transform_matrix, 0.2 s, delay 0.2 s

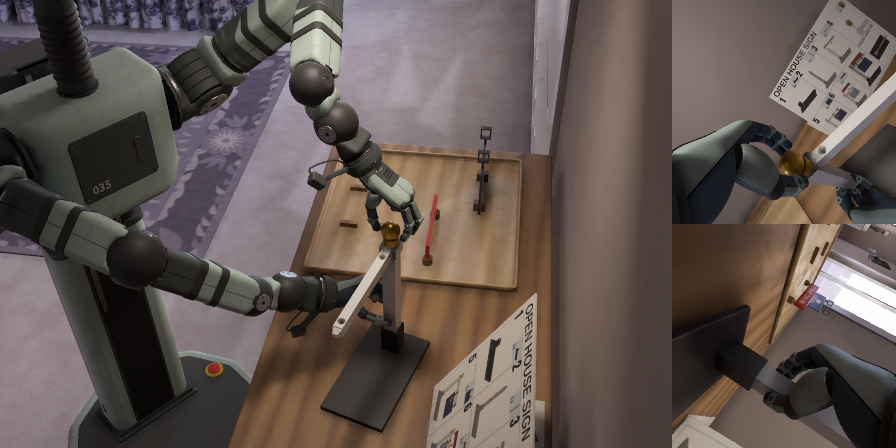R 503 278 835, 84 34 -42, -37 93 0, 19, tips 13 23 104, 20 55 106, 5 55 105, -9 36 47. L 509 276 1044, -1 -1 -100, -91 -41 1, 37, tips 13 -15 104, 20 -64 105, 6 -64 105, -8 -34 55. Base. Camera 1237 -424 1918, -59 48 -65, 66 75 -5
right matrix: -0.392 -0.372 0.841 0.503 -0.153 0.928 0.339 0.278 -0.907 0.004 -0.421 0.835; gripper: 0.019; thumb: 0.013 0.023 0.104; index: 0.020 0.055 0.106; middle: 0.005 0.055 0.105; ring: -0.009 0.036 0.047
left matrix: 0.408 -0.913 -0.010 0.509 -0.913 -0.408 -0.008 0.276 0.003 0.012 -1.000 1.044; gripper: 0.037; thumb: 0.013 -0.015 0.104; index: 0.020 -0.064 0.105; middle: 0.006 -0.064 0.105; ring: -0.008 -0.034 0.055
base: 0.000 0.000 0.000

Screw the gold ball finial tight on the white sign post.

right matrix: -0.392 -0.370 0.842 0.503 -0.153 0.929 0.337 0.278 -0.907 0.003 -0.421 0.835; gripper: 0.004; thumb: 0.014 0.038 0.100; index: 0.019 0.045 0.103; middle: 0.005 0.047 0.102
left matrix: 0.551 -0.835 -0.009 0.509 -0.835 -0.551 -0.003 0.277 -0.003 0.009 -1.000 1.043; gripper: 0.024; thumb: 0.013 -0.019 0.104; index: 0.020 -0.056 0.105; middle: 0.006 -0.056 0.105
